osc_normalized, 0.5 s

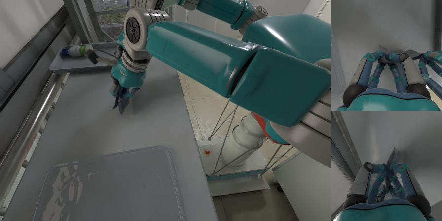R 617 -32 1029, 48 11 -87, -64 72 -26, 2, tips 0 -9 121, 7 0 120, 0 7 120, -4 0 119. L 619 65 1021, 46 -22 -86, 59 -65 48, 3, tips 0 10 123, 11 0 123, 0 -7 123, -8 0 123. Camera 523 410 1328, -6 -64 -77, -99 12 -2

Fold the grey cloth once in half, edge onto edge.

[-0.319, 0.001, -0.141, 0.000, 0.000, 0.000, 1.00, 0.000, 0.000, 0.000, 0.000, 0.000, 0.000, 0.000, 0.000, 0.000, 0.000, 0.000, 0.000, -0.314, 0.005, -0.133, 0.000, 0.000, 0.000, 1.00, 0.000, 0.000, 0.000, -0.008, 0.000, -0.004, 0.000, 0.000, 0.000, 0.006, 0.000, -0.001]
